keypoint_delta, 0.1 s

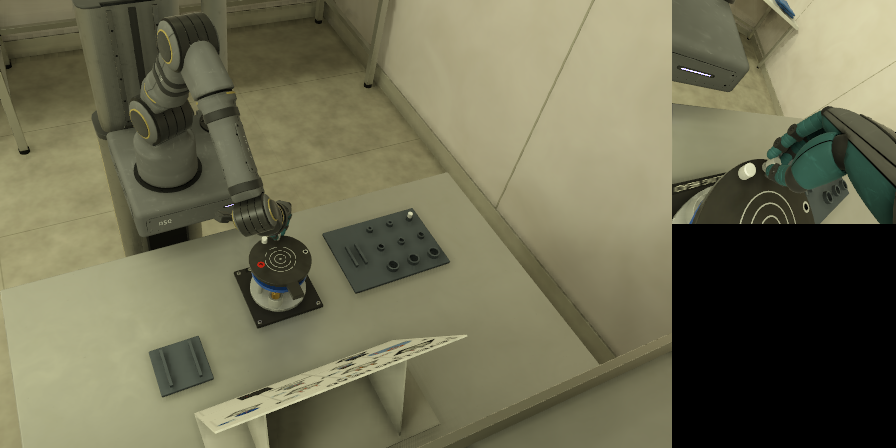R -9 954 804, 3 100 7, 42 -8 91, 4, tips 12 30 104, 20 46 105, 5 47 105. Base. Camera 1085, 9 75 66, 99 -12 0

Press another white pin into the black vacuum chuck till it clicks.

R495502503511500498507501490t500510497i498494498m500495498 B500500500
